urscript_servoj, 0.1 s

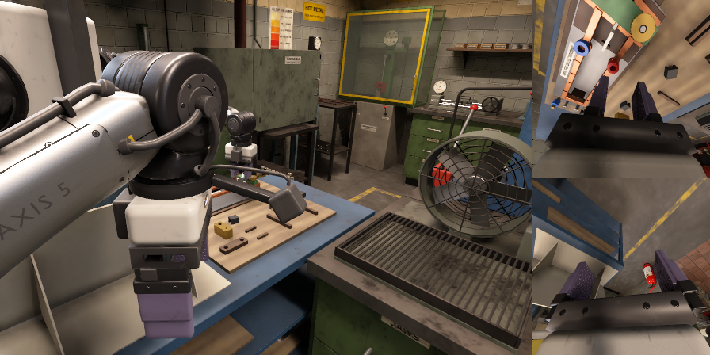R joints 38 72 -25 135 89 -110 54, 346 -357 298, 0 0 -100, 0 -100 0, 94. L joints 44 77 -65 118 72 -77 -73, 384 413 117, 0 0 -100, 92 -40 0, 38. Torso joints 428. Base. Camera 411 -615 510, 5 93 -37, 100 -5 3
servoj([0.6546, 1.2527, -0.4355, 2.3495, 1.5564, -1.9198, 0.9421]) # right
rq_move(0) # right
servoj([0.7616, 1.3490, -1.1336, 2.0523, 1.2530, -1.3364, -1.2740]) # left
rq_move(151) # left
set_torso([0.428])
set_base([0.000, 0.000, 0.0000])

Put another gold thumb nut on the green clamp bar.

servoj([0.6564, 1.2530, -0.4343, 2.3494, 1.5590, -1.9214, 0.9424]) # right
servoj([0.7623, 1.3422, -1.1554, 2.1124, 1.2250, -1.3420, -1.0470]) # left
set_base([0.000, 0.000, 0.0003])
